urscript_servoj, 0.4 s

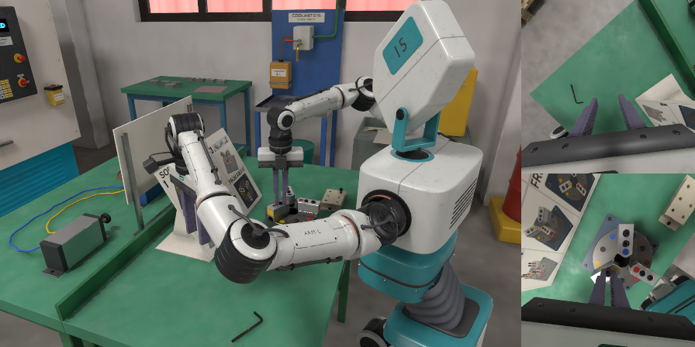R joints 125 -9 -107 73 131 -82 122, 401 107 135, 0 0 -100, -75 -66 0, 10. L joints 136 74 -107 96 106 -115 -75, 380 441 198, 0 0 -100, 99 -16 0, 50. Torso joints 277. Base. Camera -234 885 697, 61 -67 -42, -74 -67 -2
servoj([2.1899, -0.1541, -1.8673, 1.2694, 2.2797, -1.4320, 2.1284]) # right
rq_move(234) # right
servoj([2.3767, 1.2885, -1.8741, 1.6822, 1.8526, -2.0145, -1.3070]) # left
rq_move(156) # left
set_torso([0.277])
set_base([0.000, 0.000, 0.0000])

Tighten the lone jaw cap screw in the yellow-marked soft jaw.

servoj([2.2349, -0.1684, -1.9233, 1.2686, 2.3482, -1.3984, 2.4657]) # right
rq_move(210) # right
set_base([0.000, 0.000, 0.0002])
